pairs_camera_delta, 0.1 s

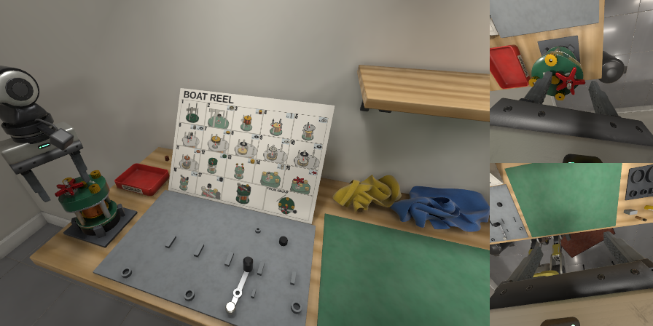R 396 4 198, 0 81 58, 97 13 -18, 110. L -379 47 504, 0 81 58, -62 46 -63, 67. Base. Head 13 36. Camera 481, 0 -81 -58

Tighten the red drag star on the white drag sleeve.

R: position x=+0 y=+0 z=+0 | L: position x=+1 y=+1 z=-1 rotation rx=+0.0 ry=-22.4 rz=-16.0 | base forward=+0 left=+0 turn_left=+0.0
